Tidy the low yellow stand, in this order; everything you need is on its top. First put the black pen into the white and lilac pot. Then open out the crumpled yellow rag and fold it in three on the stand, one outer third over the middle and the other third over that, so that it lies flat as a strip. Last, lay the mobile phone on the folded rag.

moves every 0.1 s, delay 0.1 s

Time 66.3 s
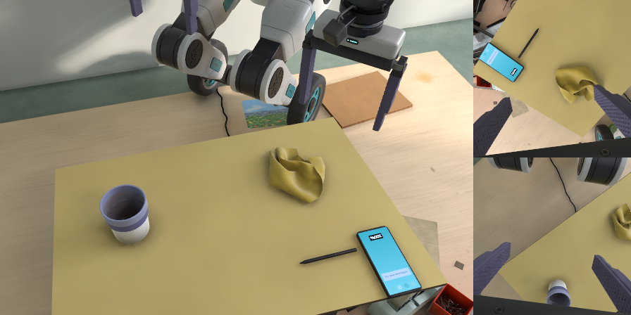C548 R458620450500600500586500449128e398567494 L542632394500600500414500551128e599572441

hold
R500503500 L500503500
R500510500e500509500 L500510500e500509500
R500518500e500518500 L500518500e500518500
R500522500e500522500 L500522500e500522500
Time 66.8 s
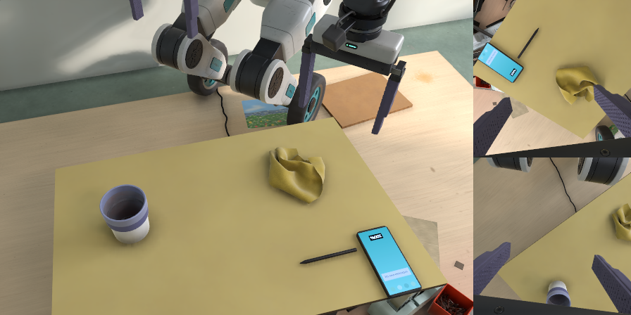C548 R458623450500600500586500449128e399569494 L542636394500600500414500551128e599574442

R500521500e500521500 L500520500e500521500
R500517500e500519500 L500517500e500519500
R500509500e500511500 L500510500e500512500
hold
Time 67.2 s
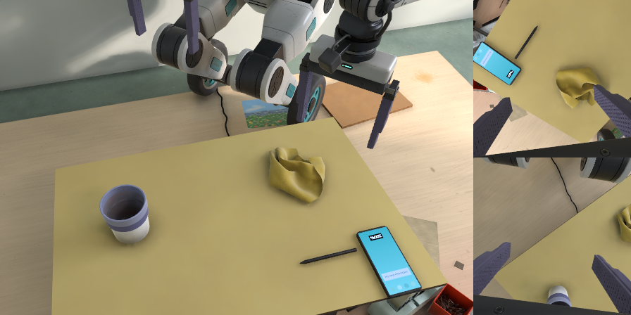C548 R458632450500600500586500449128e399578494 L542644394500600500414500551128e599583442

hold
hold
hold
L500501499500500500482
L499506496500503500500
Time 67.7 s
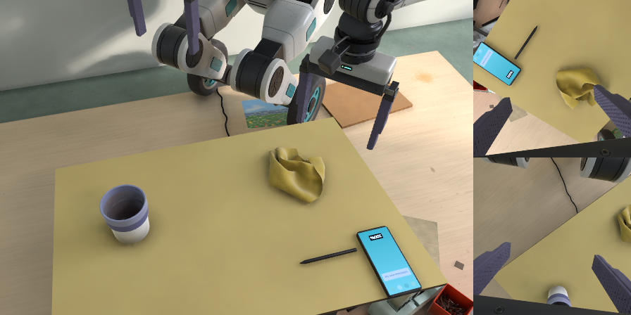C548 R458632450500600500586500449128e399579494 L542644394500600500414500551128e599584442

L498514492499506499463
L496524485499510499500
L495533478498515499472
L494539475498518499500
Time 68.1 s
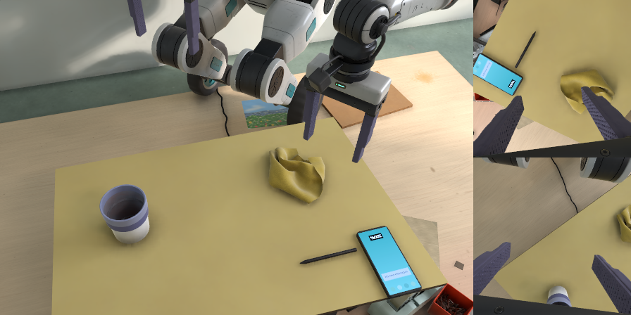C548 R458632450500600500586500449128e399579494 L540652389501600499421501561081e596588440

L494542473497518499482
L494543472497518498500
L494543473497519498481
L494542472497519499500
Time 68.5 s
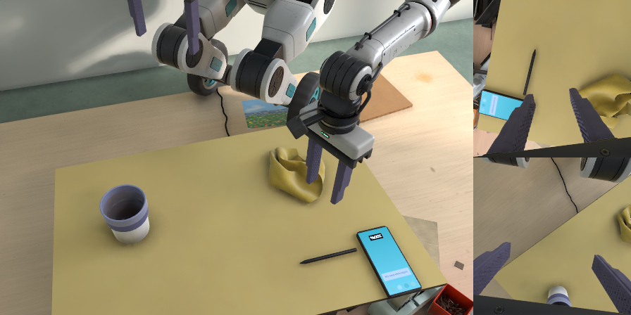C548 R458632450500600500586500449128e399579494 L537671377503600496441504581045e586596437

L494542472496519499492
L494540474496518499500
L495536476497516499500
L496527481497512499500
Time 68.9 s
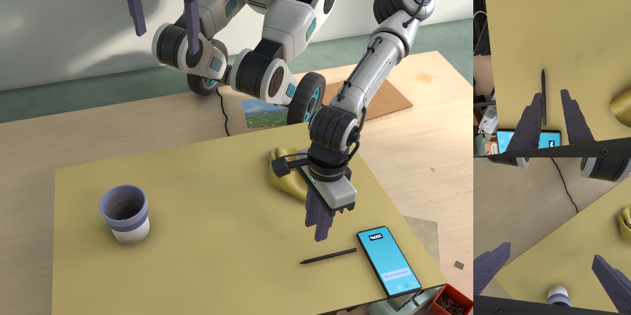C548 R458632450500600500586500449128e399579494 L535689366502600493466508594028e572601434

L497517488498508499500
L499508494
L500502498499501500500
hold
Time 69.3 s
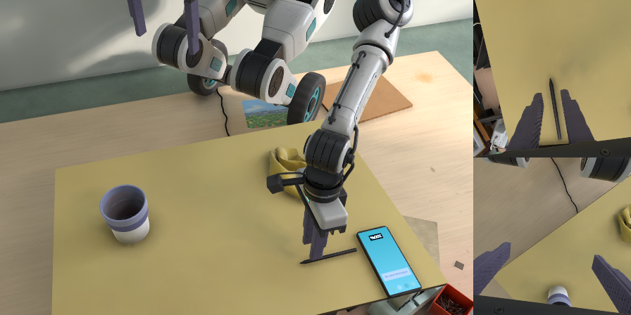C548 R458632450500600500586500449128e399579494 L534696361502600491476510597028e562603431

hold
L500507499499500500496
L500514498
L500517499
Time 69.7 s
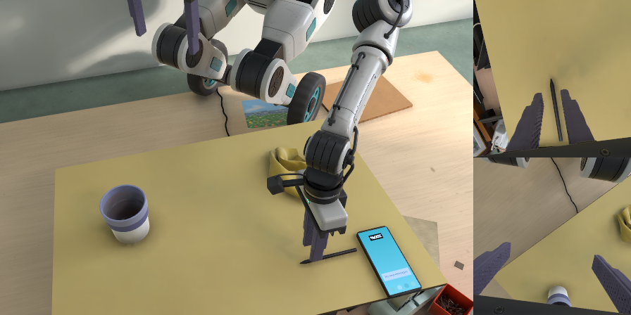C548 R458632450500600500586500449128e399579494 L534698361502599490476511597028e562603432

L500515499
L500509499
hold
hold
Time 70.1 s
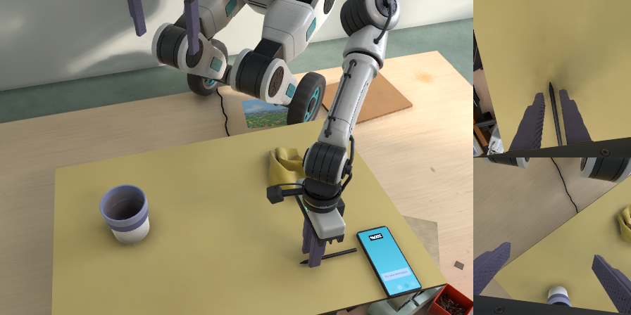C548 R458632450500600500586500449128e399579494 L534703361502599490476511596024e557604431

hold
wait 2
L500501500
L500503500
L500505500
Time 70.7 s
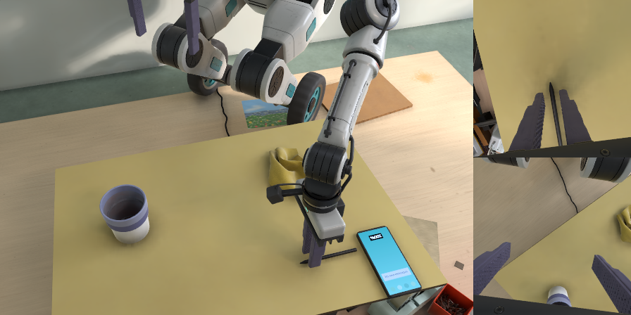C548 R458632450500600500586500449128e399579494 L534703361502599490476511596024e557604431

L500505500
L500505500
L500505500
L500505500
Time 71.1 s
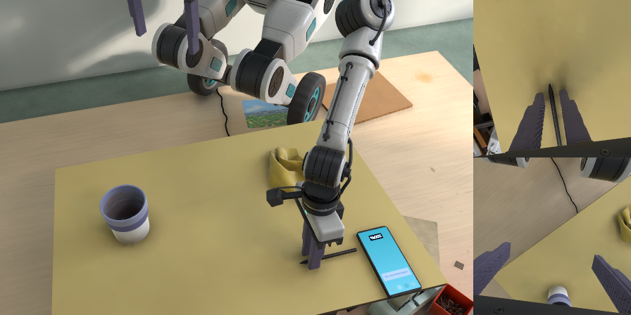C548 R458632450500600500586500449128e399579494 L534706361502599490476511596024e554605431

L500505500
L500500500
hold
hold
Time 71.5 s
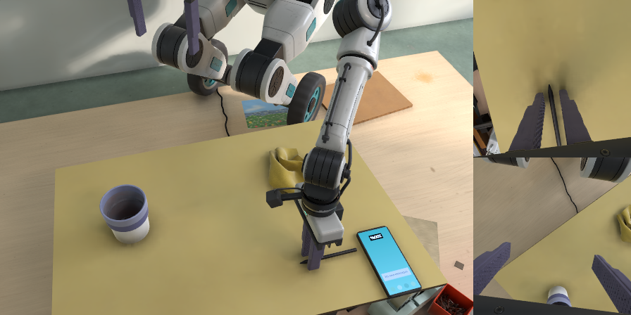C548 R458632450500600500586500449128e399579494 L534706361502599490476510597024e553604431

hold
hold
hold
L500500500500500500476
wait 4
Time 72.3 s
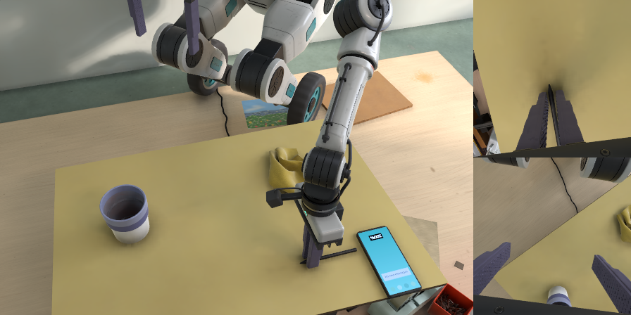C548 R458632450500600500586500449128e399579494 L534706361502599490476511596007e553605431

hold
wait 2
L500494500
L500487500
L499477500
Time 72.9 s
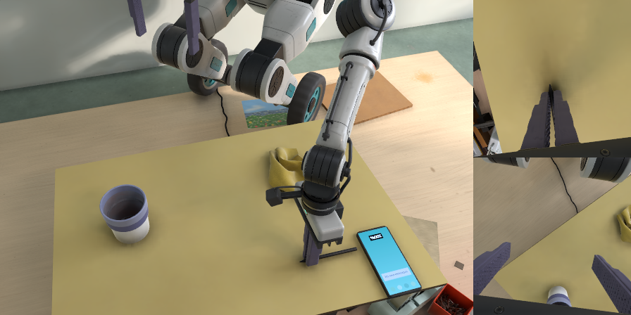C548 R458632450500600500586500449128e399579494 L534704361502599489476511596007e555605431

L496469501500500502500
L489465502499499505500
L479467503498499509500
L469470504497499513500
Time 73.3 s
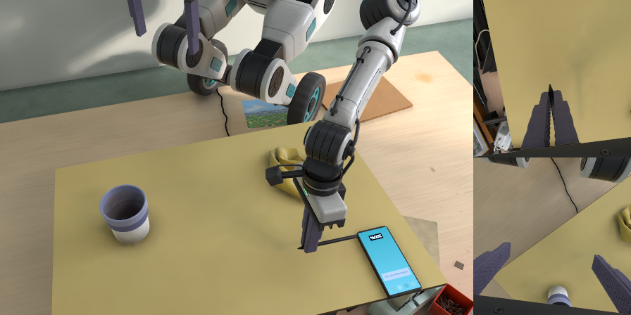C548 R458632450500600500586500449128e399579494 L530690361497599487475512596007e566603432

L462473505497499516500
L458474505496499517500
L457474505495499518500
L457474506495499518500
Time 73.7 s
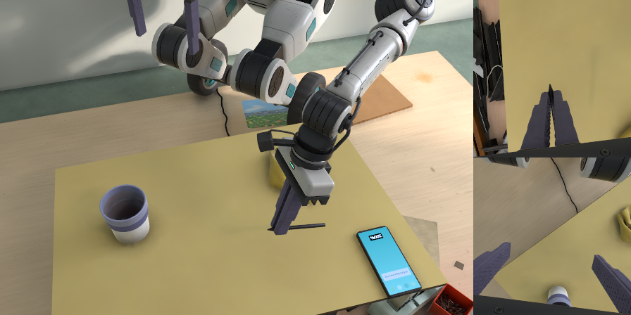C548 R458632450500600500586500449128e399579494 L513678364474595481470511595007e573603436

L458473505495499518500
L458473505495499518500
L457474506495498518500
L457474505495498518500
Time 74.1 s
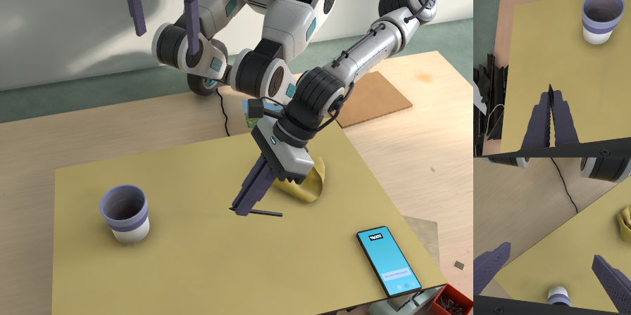C548 R458632450500600500586500449128e399579494 L494666366450583474466509594007e577606440

L458474505495499517500
L458475505495499517500
L456477506495499517500
L455482506495499515500
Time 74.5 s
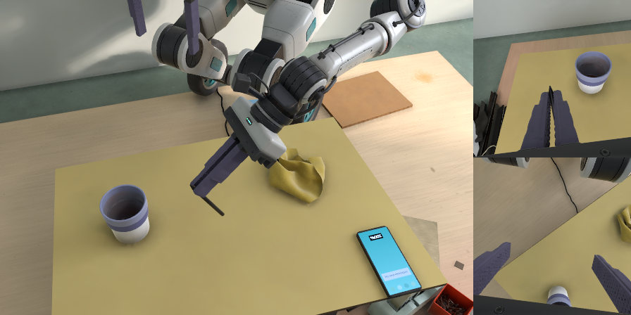C548 R458632450500600500586500449128e399579494 L475655369431565467462506592007e575611444

L454488506496499514500
L453495506496499512500
L451499506496499511500
L450501506497499510500
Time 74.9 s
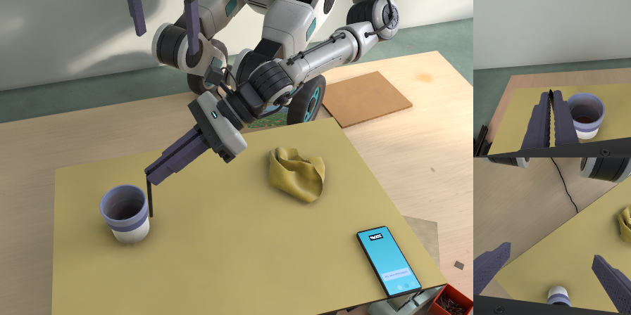C548 R458632450500600500586500449128e399579494 L454650372420547463460503591007e565618448

L451502507497499510500
L454501507497499510500
L458501506497499509500
L469501504498499506500
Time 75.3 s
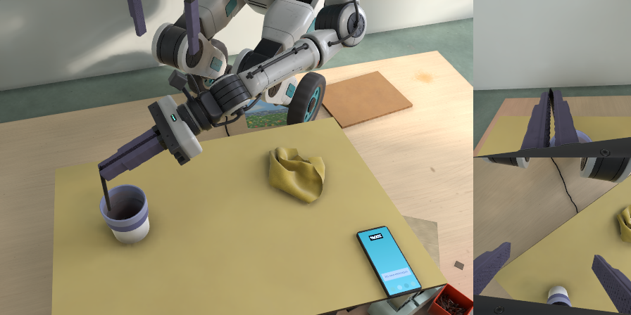C548 R458632450500600500586500449128e399579494 L432651376414533460458500591007e549622450

L481501502499499503500
L491501501
hold
hold
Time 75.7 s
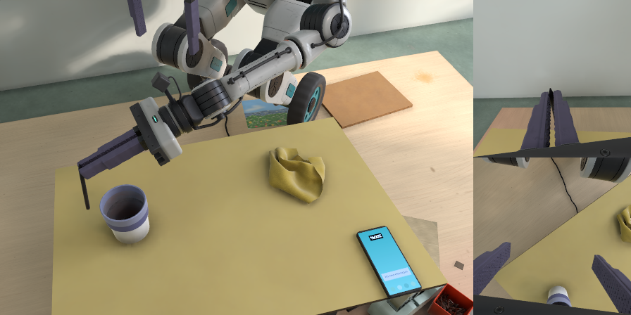C548 R458632450500600500586500449128e399579494 L425651377413528459457500590007e542622450

L500500500
L501500500
L503500502500500501500
L508501505
L513501508
L518502510
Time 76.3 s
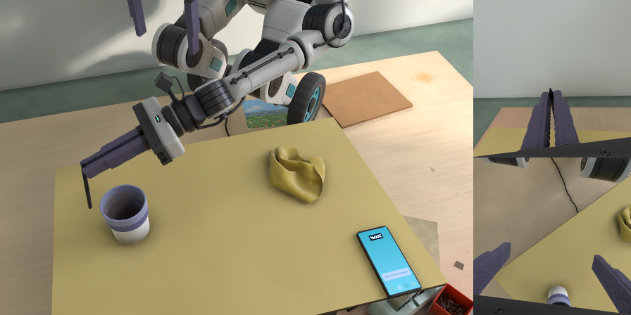C548 R458632450500600500586500449128e399579494 L426651378413528459457499590007e544623451

L520504511
L518507511500501500500
L513514508
L509522505
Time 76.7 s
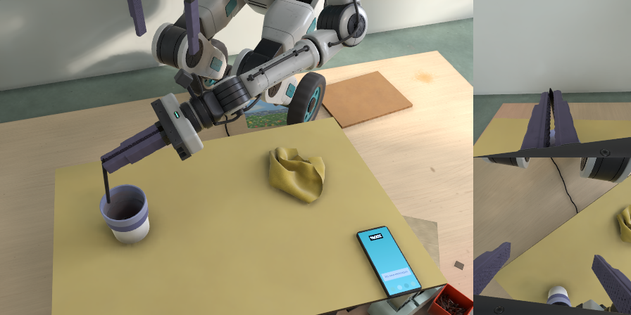C548 R458632450500600500586500449128e399579494 L435653382413528459457500591007e552624455

L506528501e497503504
L503532500e480511518
L500534501
L500533500
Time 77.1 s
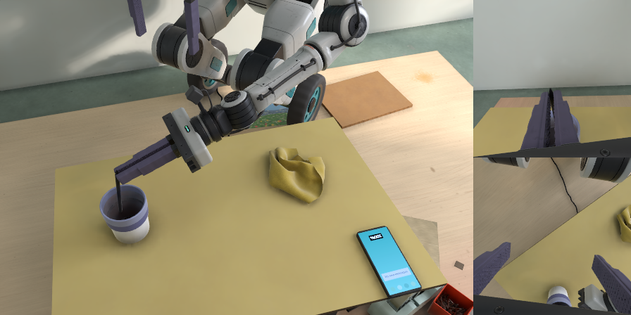C548 R458632450500600500586500449128e399579494 L437665383413528460458499591007e551626458

L499527500
L500520500
L500513500
L500508500
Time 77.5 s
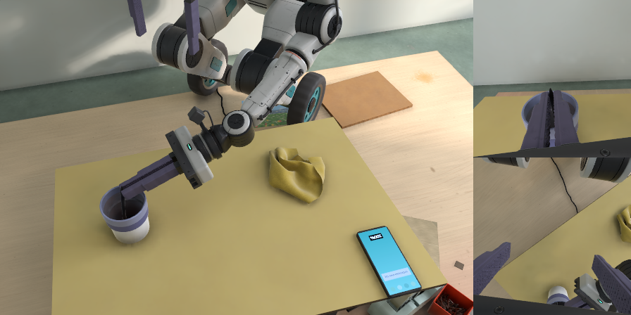C548 R458632450500600500586500449128e399579494 L437677383413527460458499591007e540628464

L500504500
hold
hold
L499500500500500500519
hold
